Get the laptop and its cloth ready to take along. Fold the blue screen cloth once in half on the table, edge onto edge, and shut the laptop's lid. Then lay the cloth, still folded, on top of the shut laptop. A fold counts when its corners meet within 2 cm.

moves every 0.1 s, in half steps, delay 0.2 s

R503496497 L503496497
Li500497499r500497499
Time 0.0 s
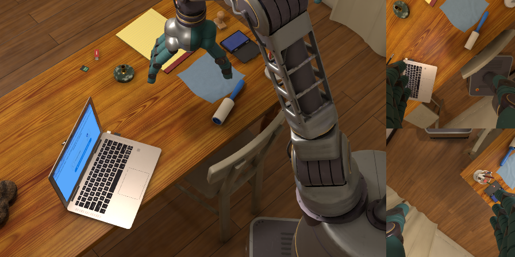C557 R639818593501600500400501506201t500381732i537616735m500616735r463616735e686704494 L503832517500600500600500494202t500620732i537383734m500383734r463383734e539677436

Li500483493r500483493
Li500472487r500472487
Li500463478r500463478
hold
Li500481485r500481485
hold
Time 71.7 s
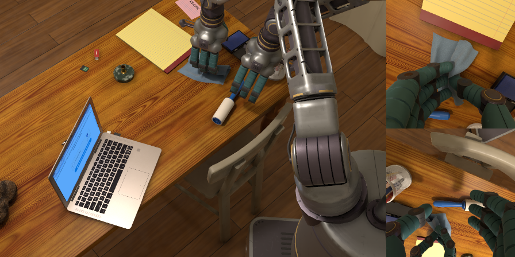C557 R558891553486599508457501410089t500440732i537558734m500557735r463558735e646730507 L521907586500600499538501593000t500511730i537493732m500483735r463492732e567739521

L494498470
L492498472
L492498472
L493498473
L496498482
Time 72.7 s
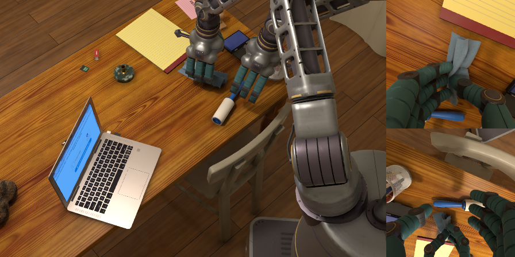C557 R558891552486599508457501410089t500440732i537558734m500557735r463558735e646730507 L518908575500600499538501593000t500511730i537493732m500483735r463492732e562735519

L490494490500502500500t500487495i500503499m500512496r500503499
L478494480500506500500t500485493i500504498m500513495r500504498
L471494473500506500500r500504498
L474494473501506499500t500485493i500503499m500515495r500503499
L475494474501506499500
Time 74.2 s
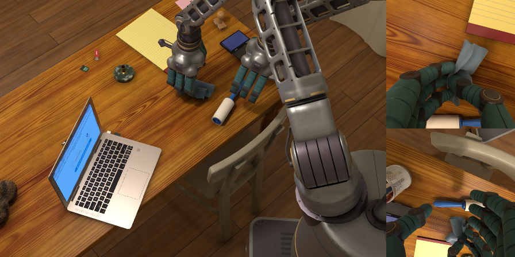C557 R558891552486599508457501410089t500440732i537558734m500557735r463558735e646730507 L502909561500600500550500587000t500508729i537499730m500481736r463497731e548731513

L510514510
L510512513
L508508511501502501500
L506504503t500492496i500497501m500514495r500497501
L501502499t500501500i500491503m500509498r500492503
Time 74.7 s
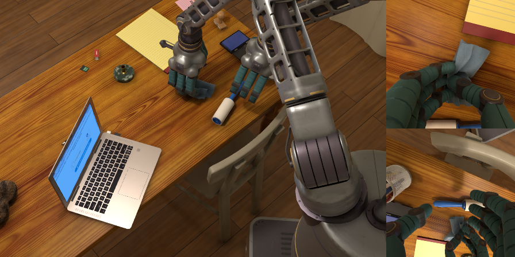C557 R558891552486599508457501410089t500440732i537558734m500557735r463558735e646730507 L503913564500600499550501587000t500508729i537499730m500481736r463497731e548735515

L500502494t500511502i500484504m500501499r500486504
L499502493t500509503i500490503m500504499r500491503
L499502493t500515503i500489502m500497499r500490502
L499502493t500512503i500497501m500499500r500495501
L500502492t500518502i500493500m500493500r500489501
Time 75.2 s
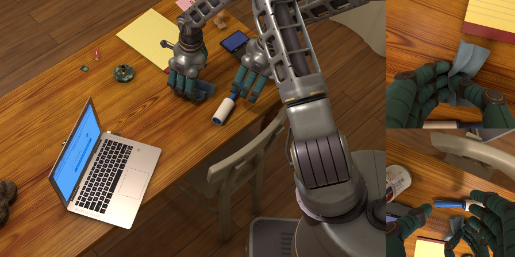C557 R558891553486599508457501410089t500440732i537558734m500557735r463558735e646730507 L503914563500600499551501586001t500513730i537486734m500484735r463487734e549736516

L500502492t500513503i500498500m500498500r500493501
L499502493t500517502i500493500m500493500r500488501
L499502493i500496500m500497500
L499502493t500516502i500493500m500494500r500487501
L499502493t500513502m500496500
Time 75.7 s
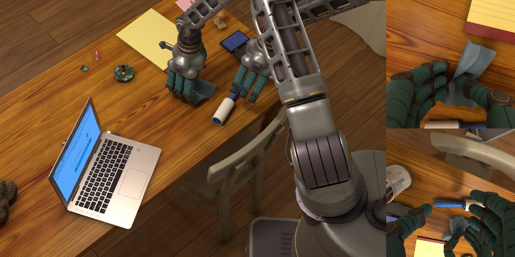C557 R558891552486599508457501410089t500440732i537558734m500557735r463558735e646730507 L502913562500600500551500586022t500527731i537478735m500477735r463476734e547735515

L499502493t500514502i500494500m500494500r500490500
L499502493t500513502i500494500m500494500r500491500
L502504493t500512502m500495500r500493500
L502504493t500511501i500495500m500494500r500499500
L502504493t500509501m500496500r500503500
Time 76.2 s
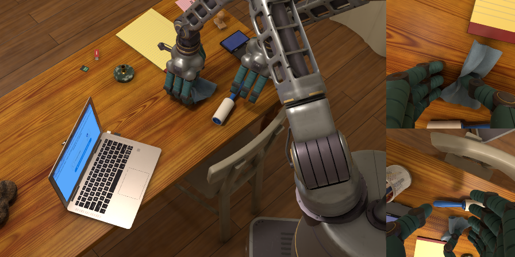C557 R558891552486599508457501410089t500440732i537558734m500557735r463558735e646730507 L501913561500600500551500586042t500540732i537469735m500469735r463462735e546734514

L502504493t500506501r500504500
Lt500504501
L502502496t500502501
Lt500500501r500501500
Lt500499501
Lt500497501
Lt500496501
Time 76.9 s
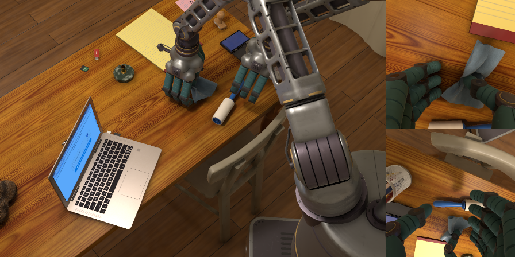C557 R558891552486599508457501410089t500440732i537558734m500557735r463558735e646730507 L501913560500600501551499586052t500545732i537465735m500465735r463465735e545734513

L503502494t500501501i500494500m500495500r500495500
L503492494t500506500i500491500m500491500r500491500
L503482494t500502500i500496500m500497500r500497500
L503472500t500505500i500494500m500494500r500494500
L504464504t500508499i500491500m500491500r500491500
L504456513t500513499i500486500m500485500r500485500
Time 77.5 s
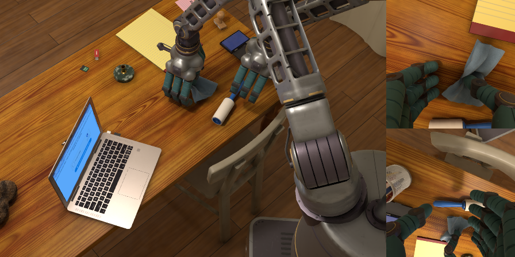C557 R558891553486599507457501410089t500440732i537558734m500557735r463558735e646730507 L501911560500600500551500586059t500546733i537459735m500459735r463459735e546733513

L504448521500502500500t500516499i500483500m500483500r500483500
L505438531500504500500t500517500i500482500m500482500r500482500e513484496
L503430535499504501500t500513500e516484496
L506426538499504501500e518484496
L506428538500504500500e516490499
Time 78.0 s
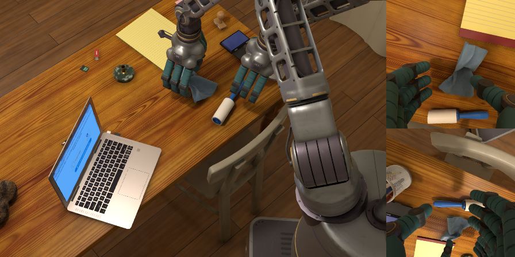C557 R558891552486599507457501410089t500440732i537558734m500557735r463558735e646730507 L502899565500600500552500585100t500565732i537437735m500437735r463437735e549727511

L506442530499504499500
L504454524
L503474511500502500500
hold
hold
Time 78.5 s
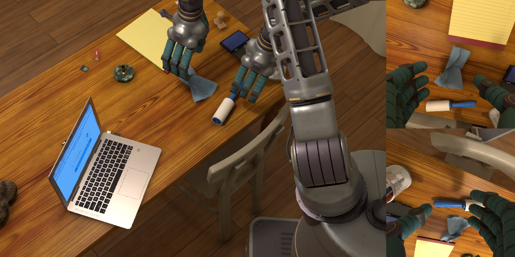C557 R558891552486599508457501410089t500440732i537558734m500557735r463558735e646730507 L502885574500600500554500584109t500570732i537433735m500433735r463433735e554721509

hold
R486496480500508500500t500497500i500502500m500503500r500503500
R468494461500518500500t500491500i500508500m500508500r500508500
R450492442501526501500t500490500i500510500m500510500r500510500
R443490432501530501500
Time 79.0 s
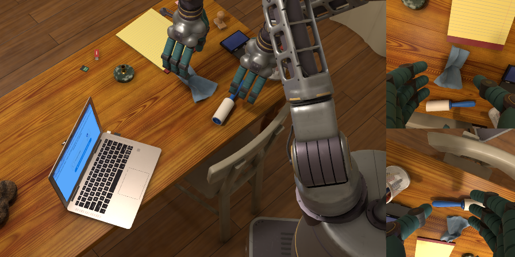C557 R556891550486599507454500411091t500439732i537559734m500559735r463559735e645730506 L503884574500600500555500584109t500570732i537433735m500433735r463433735e554721509

R441490427501532501500
R442492431500530500500
R464494457501518499500e461506479
R489496483e505520517
Re534530542
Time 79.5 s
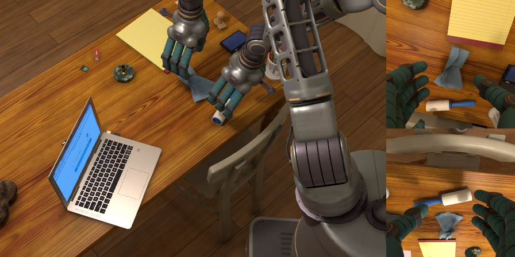C557 R542890534488599512431500427108t500430732i537567734m500567735r463567735e627723493 L502884574500600500555500584109t500570732i537433735m500433735r463433735e554721509

R506496500e540534548 L504496502
R503498497e540538548
Re539542546
Re539544543 L502494496
R503498497499500501500e539546543
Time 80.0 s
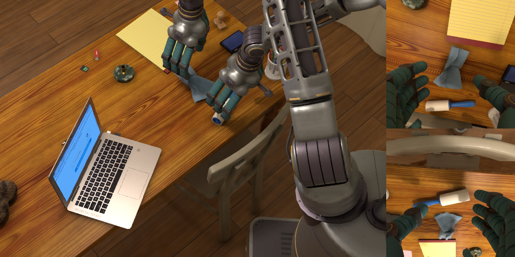C557 R541890533489599513431501428109t500430732i537568734m500567735r463568735e632728499 L503885574500600500555500584109t500570732i537433735m500433735r463433735e554721509

R496498493499504501500t500497500i500503500m500503500r500503500e528542535
R471498473500514503500t500494500i500505500m500505500r500505500e486528508 L501496499
R442496454500526503500
R425494445500534500500 L499496496
R423496452501534499500
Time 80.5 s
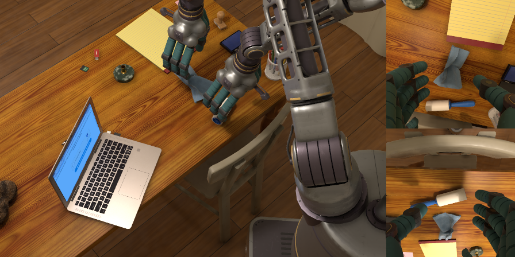C557 R537890530488598512426500433115t500427732i537571734m500571735r463571735e638736507 L503885574500600500555500584109t500570732i537433735m500433735r463433735e554721509

R423498463503534500500
R423500469501534501500 L504496499
R421498473500532503500
R428498474501528501500
R444498479503522503500 L501496499
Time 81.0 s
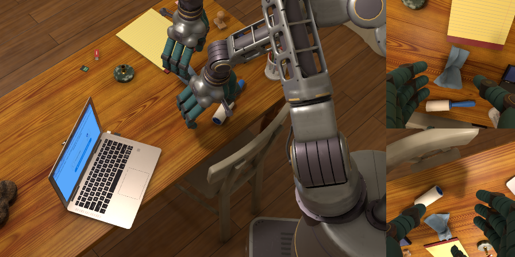C557 R517890520494599515408501460119t500425732i537572734m500572735r463572735e616739496 L503884574500600500555500584109t500570732i537433735m500433735r463433735e554721509

R461498482503514503500
R482496493501506504500
hold
hold
hold
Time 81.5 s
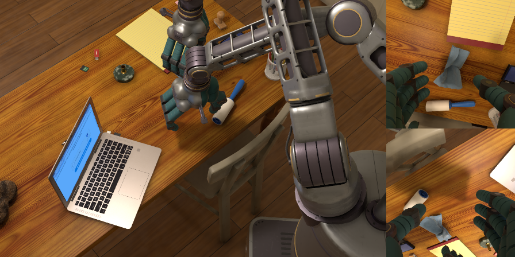C557 R506891517496599517403501475119t500425732i537572734m500572735r463572735e604745488 L502885574500600500555500584109t500570732i537433735m500433735r463433735e554721509

hold
hold
hold
R501498501
hold
hold
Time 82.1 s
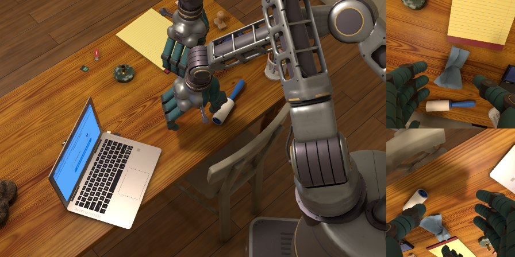C557 R506891517495599517403500474119t500425732i537572734m500572735r463572735e605744489 L502885574500600500555500584109t500570732i537433735m500433735r463433735e554721509

hold
R508496517499494499500t500504500i500496500m500497500r500497500e508524520 L491496508499506499500t500497500i500503500m500503500r500503500
R513498540496488498500t500510500i500491500m500491500r500491500 L483498519497512497500t500491500i500509500m500509500r500509500
R519500557494486497500t500512500i500488500m500488500r500488500 L475500529496516496500t500488500i500512500m500512500r500512500
R519500557493486498500t500512500i500488500m500488500r500488500 L477504528496516496500t500488500i500512500m500512500r500512500
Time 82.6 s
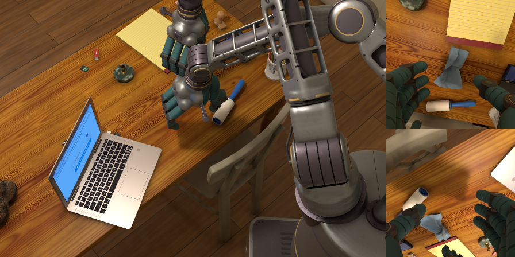C557 R507891520496599516404500472116t500426732i537570734m500571735r463571735e605746490 L501884575500600499557501582107t500569732i537434735m500434735r463434735e554722509

R517498553493486498500t500512500i500488500m500488500r500488500 L475500526497516494500t500488500i500512500m500512500r500512500
R517498553494486500500t500512500i500488500m500488500r500488500 L477500525499516496500t500488500i500512500m500512500r500512500
R517500553496484498500t500512500i500488500m500488500r500488500 L475500526499516496500t500488500i500513500m500513500r500512500
R517502553496484498500t500512500i500488500m500488500r500488500 L478500526499516496500t500488500i500513500m500513500r500513500
R515504550496488498500t500512500i500488500m500487500r500488500 L478500526499516496500t500489500i500506500m500506500r500506500
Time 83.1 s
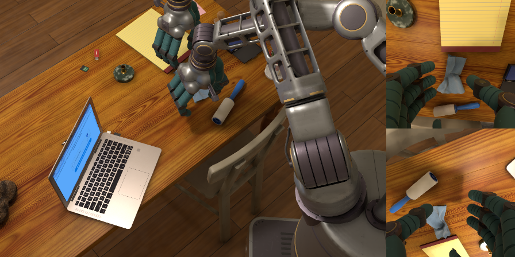C557 R511892534496600509409500459079t500444732i537552734m500552735r463552735e612754499 L495886583504600494569501572070t500552732i537453735m500453735r463453735e547732513

R513506548497490497500t500512500i500488500m500487500r500488500 L477500525499516496500t500494500i500505500m500505500r500506500
R510510545497488497500t500512500i500488500m500487500r500488500 L480500525499514496500t500499500m500502500r500501500
R509510544499488499500t500512500i500490500m500494500r500494500 L481500521499512499500t500497499i500504499m500504499r500504499
R510512543499490499500t500505500i500495500m500494500r500494500 L490500513500508500500t500498500i500501500m500501500r500501500
R510512543500492500500t500505500i500497500r500496500
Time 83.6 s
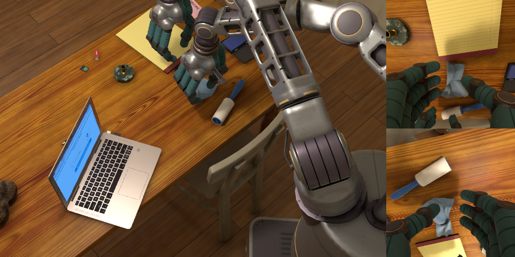C557 R514894547498600503415500447043t500461732i537533734m500533735r463534735e613765503 L489887590507599490579500562049t500541732i537464735m500463735r463463735e540745516

R510512540501492499500t500502500i500499500r500498500
R509510536501492499500t500506498i500497499m500496499r500497499
R504504521501494499500t500501500i500499500m500499500r500499500
Rt500504499i500498500m500498499r500497499
R500496497t500499501i500501501m500502500r500500501
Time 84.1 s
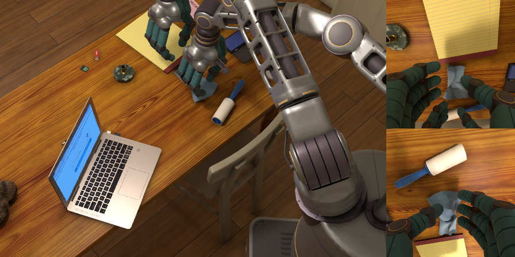C557 R516898558499600500420499441030t500469731i537528734m500528735r463529734e610776503 L488887591507599490580500560047t500539732i537464735m500464735r463464735e539748517

Rr500501500
Rt500499501r500501500
R503496497
R502508496t500499500
R500528494499498501500
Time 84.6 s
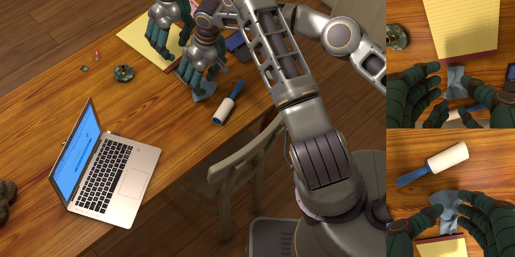C557 R516898558499600501420500440032t500468732i537529735m500529734r463529734e609777502 L488887591507599490580500560047t500539732i537464735m500464735r463464735e539748517

R499544490497498500500
R497548491
R497542491500498500500
R500528494
R502518496
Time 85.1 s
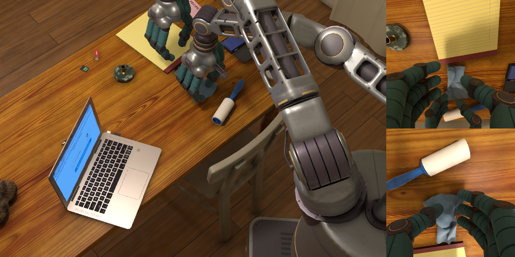C557 R515908557500600499420499439033t500468732i537529735m500529734r463529734e607785500 L488887591507599490580500560047t500539732i537464735m500464735r463464735e539748517

R503514497
R503514497
R503514497
R504512496t500501500i500499500
R506506497t500505499i500497499m500498500r500498500
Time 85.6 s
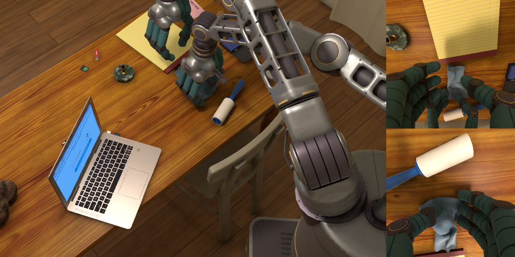C557 R515914557500600499421499439033t500468732i537529735m500529734r463529734e605791499 L488887591507599490580500560047t500539732i537464735m500464735r463464735e539748517

R507504499t500509498i500495499m500495499r500496499
R510506499t500512496i500493498m500494498r500494498
R510506499t500510497m500494499r500494499
R510504499t500507498i500495499m500496499r500495499
R510502499m500497500
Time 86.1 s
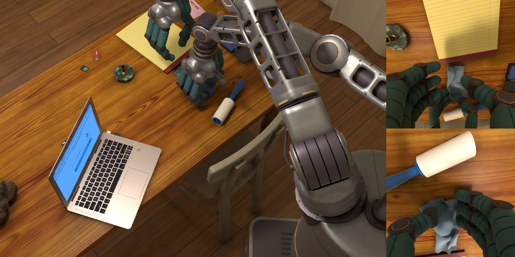C557 R516915558499600500421499439018t500477729i537523733m500524733r463524733e605792498 L488887591507599490580500560047t500539732i537464735m500464735r463464735e539748517

R511502500t500503500i500496500m500497501r500497500
R511500500t500503500
R511500500i500497500m500498501r500497500
R510502502t500503500i500497500m500497500r500497500
R508502500t500503500i500497500r500497500
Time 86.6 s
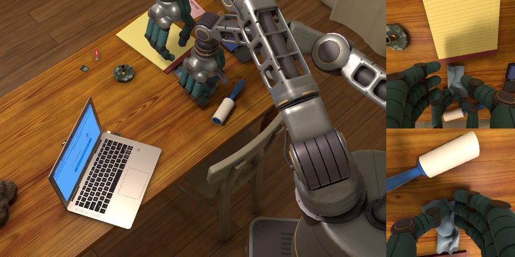C557 R517915559499600499421499439007t500483728i537518733m500519732r463520733e606791500 L488887591507599490580500560047t500539732i537464735m500464735r463464735e539748517

R510502499i500497500r500497500
R511500500t500503500i500497500m500498501
Rr500497500
Rt500503499i500497499m500497500
R506498497t500503499i500497500m500497500r500497500
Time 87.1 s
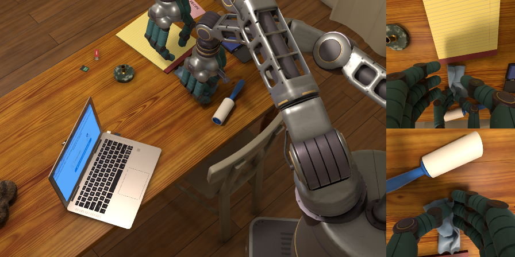C557 R518915559499600499421499439000t500487728i537514733m500515732r463516733e607791500 L488887591507599490580500560047t500539732i537464735m500464735r463464735e539748517

Rt500504499
R506496497
Ri500499500m500496500r500498500
R504494496t500505498i500498499r500498499
R504494496m500495499
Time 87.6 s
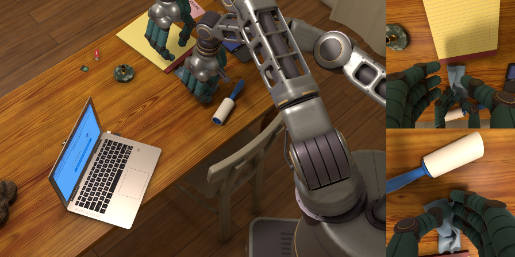C557 R518915560499600500421499439000t500487729i537511733m500515733r463513733e607790501 L488887591507599490580500560047t500539732i537464735m500464735r463464735e539748517

R506492497i500498500
R504490499r500499500
R503488497
R502488496
R502484496501500501500m500494498
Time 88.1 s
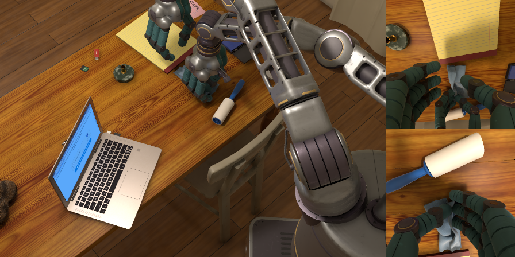C557 R518914560499600500421499439000t500488729i537509732m500515734r463511732e608789501 L488887591507599490580500560047t500539732i537464735m500464735r463464735e539748517

R504482496506500503500t500505498e514486512
R507480496508500506500e529470522 Le496518504
R507482496510500507500
R506486494510500510500
R506490494510500510500
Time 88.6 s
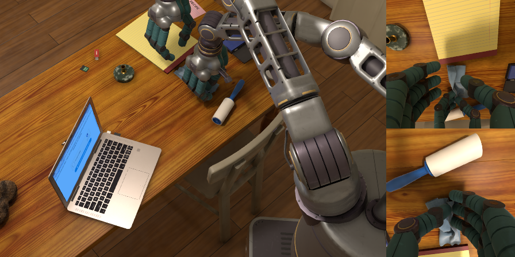C557 R518911560497600504421500439000t500488729i537509732m500515734r463510732e612783504 L488887591507599490580500560047t500539732i537464735m500464735r463464735e539748517

R506492494507500507500
hold
hold
hold
hold
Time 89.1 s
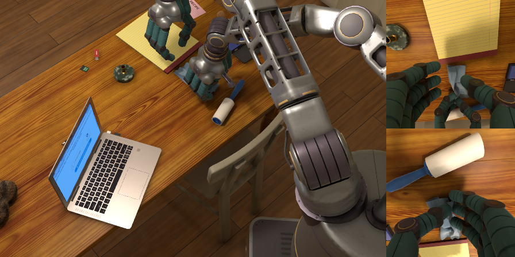C557 R519910559491599511421500439000t500488729i537509732m500515734r463510732e618773508 L488887591507599490580500560047t500539732i537464735m500464735r463464735e539748517

hold
hold
R503496494
hold
hold
hold
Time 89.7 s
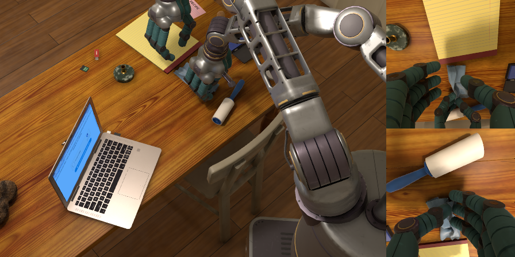C557 R519910559491599511421500439000t500488729i537509732m500515734r463510732e618773508 L488887591507599490580500560047t500539732i537464735m500464735r463464735e539748517

L513514488503498500500t500495500i500506500m500506500r500506500
L524532479504494502500r500510500
L535544472504492504500t500495500i500506500m500506500r500505500
L536544474504490504500t500495500i500506500m500506500r500506500
L536546471504490504500t500495500r500503500
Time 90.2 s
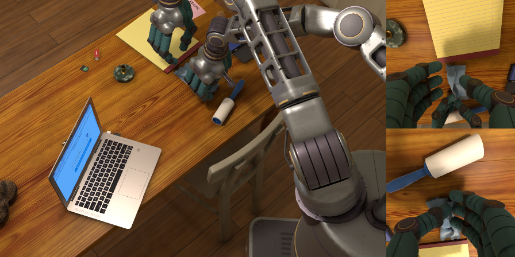C557 R519910559491599511421500439000t500488729i537509732m500515734r463510732e618773508 L491892589507599492578500562038t500535732i537469735m500469735r463470735e540747517

L532544472506492503500t500499500i500501500m500501500r500501500
L524536479506494503500t500495499i500503499m500503499r500503499
L514528486503496503500t500499500i500501500m500501500r500501500
L510522493501498501500t500496499i500503499m500503499r500503499
L507518496501500501500t500499500i500499500m500500501r500499500
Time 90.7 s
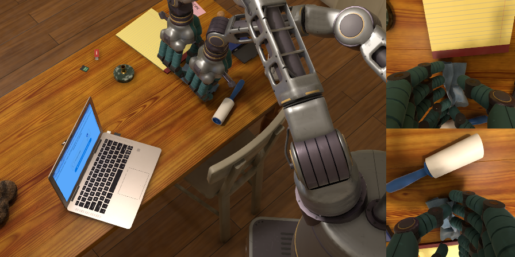C557 R519910559491599511421500439000t500488729i537509732m500515734r463510732e618773508 L498904583504600497574499567028t500530732i537474735m500474734r463474734e544743517

L504518496501500501500i500499500m500499500r500499500
L503518497501500501500i500499500m500499500
L503518497501500501500
L501516499
L500508497501500501500
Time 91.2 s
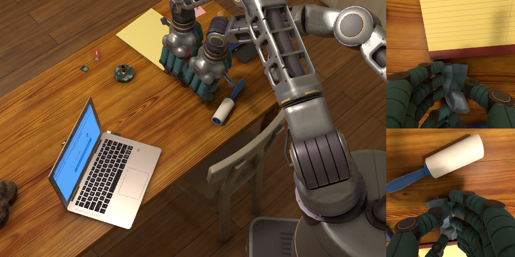C557 R519910559491599511421500439000t500488729i537509732m500515734r463510732e618773508 L499911583503600498573499568026t500528732i537474734m500474735r463474734e545745518

L500500497
hold
Lt500498500i500502500m500502500r500502500
Lt500497499r500501500
L502498496t500492498i500504499m500504499r500504499
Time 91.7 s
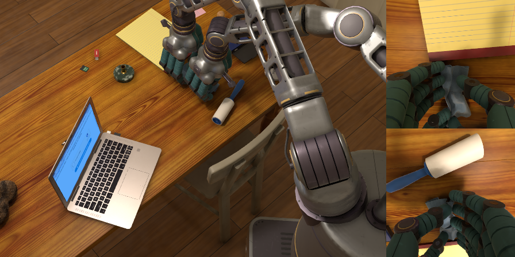C557 R519910559491599511421500439000t500488729i537509732m500515734r463510732e618773508 L499913583502600498574499568025t500528732i537475734m500474734r463474734e545747519

Lt500489496i500505498m500506498r500506498
Li500505498
L501496499t500493498i500504499m500504499r500504499
Lt500496499i500503500m500503500r500503500
L500498497
Lt500497500i500503500m500503500r500502500
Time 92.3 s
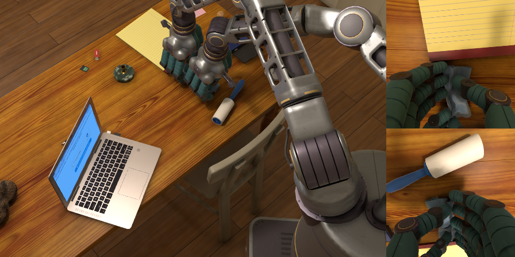C557 R519910559491599511421500439000t500488729i537509732m500515734r463510732e618773508 L499913582502600498574499568008t500517728i537481732m500481733r463481733e545747519

L500496497r500502500
Lt500497500i500502500m500503499r500502500
L502494496t500497499i500502500m500504499r500503500
Lt500496499i500502500m500505499
L500496497i500502500r500502500
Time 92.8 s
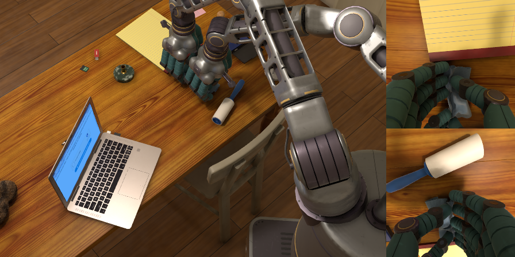C557 R519910559491599511421500439000t500488729i537509732m500515734r463510732e618773508 L498913582502600498574499568004t500514728i537484733m500482733r463484733e544747519

L500496497t500497500i500502500m500503500r500502500
Li500502500
Lt500497499m500504499r500502499
Lt500496499i500502500r500502500
L500494497i500502500m500505499r500502500
Lr500502500
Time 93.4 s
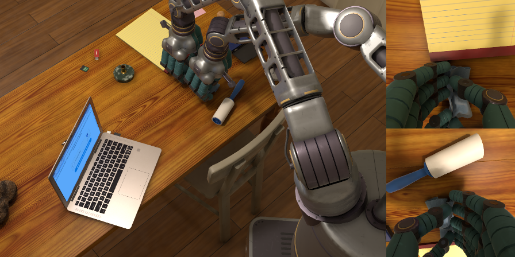C557 R519910559491599511421500439000t500488729i537509732m500515734r463510732e618773508 L498913582502600498574499568000t500511728i537488733m500485734r463488732e544747519

L501492499t500496499i500502500
L503490497m500506498r500502500
L503490497t500495499i500502500
L501488499m500507498r500502500
L501488499
L501484499t500495498i500502500m500508498r500502500
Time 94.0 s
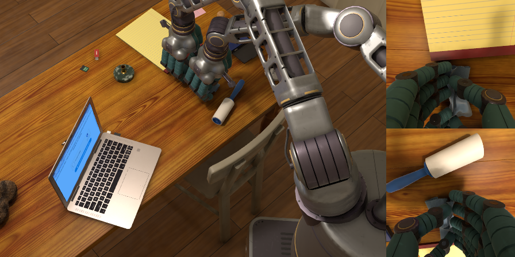C557 R519910559491599511421500439000t500488729i537509732m500515734r463510732e618773508 L498912582502600498574499568000t500510729i537490733m500485734r463490733e544746519

L500482497497500497500t500494498
L501480499496500496500m500509497
L500482500494500494500i500501500r500501500
L501486499494500494500t500494498i500501500r500502500
hold
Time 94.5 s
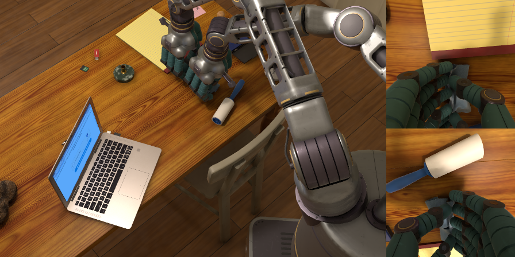C557 R519910559491599511421500439000t500488729i537509732m500515734r463510732e618773508 L498909582504600497573499568000t500509729i537492733m500485735r463492733e544745518

Li500501500m500510497
Li500502499
Lt500494497m500511496
Lr500501500
Li500501500
L501496499
